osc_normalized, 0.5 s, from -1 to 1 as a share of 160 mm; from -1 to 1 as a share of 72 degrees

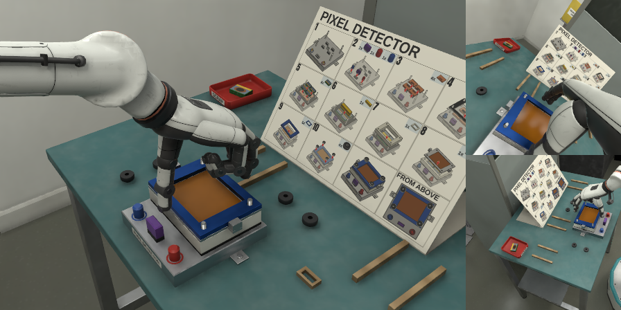R 519 -69 93, 0 0 -100, 97 -24 0, 129, tips 21 -9 177, 34 142 178, 9 142 178, -14 57 94, -30 56 84. Base. Camera 68 -517 611, 61 52 -59, 64 -77 -2

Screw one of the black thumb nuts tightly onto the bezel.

[-0.004, -0.003, 0.158, 0.000, 0.000, 0.000, -0.90, 0.000, 0.000, 0.000, 0.000, 0.000, 0.000, 0.000, 0.000, 0.000, 0.000, 0.000, 0.000, 0.000, 0.000, 0.000, 0.000, 0.000, 0.000]
